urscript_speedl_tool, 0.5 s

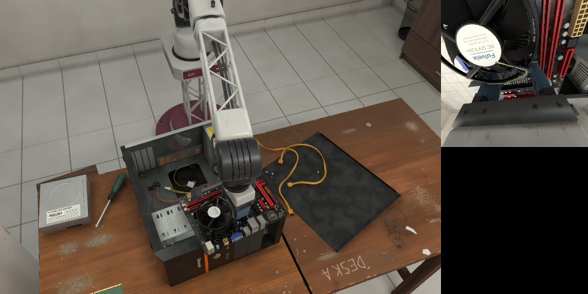R 37 833 506, 0 100 0, -46 0 89, 58. Camera 1034, 0 76 64, 100 0 0

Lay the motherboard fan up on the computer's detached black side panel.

speedl(in_tool([0.000, 0.000, 0.006, 0.00, 0.00, 0.00]), a=5)
rq_move(206)
